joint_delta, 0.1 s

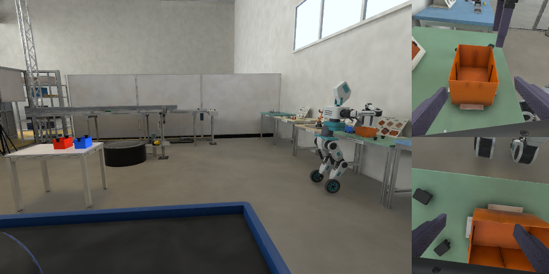R joints 93 31 -76 104 -84 105 -106, 425 -114 188, 0 0 -100, 0 100 0, 128. L joints 72 60 -70 88 -42 71 -59, 486 159 196, -3 -87 -49, -97 -9 23, 128. Torso joints 305. Base. Camera -1950 -2941 596, 5 98 -19, 100 -5 -1

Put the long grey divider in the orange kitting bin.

R500500500500500500500500 L569450460469379577521500 B500500500
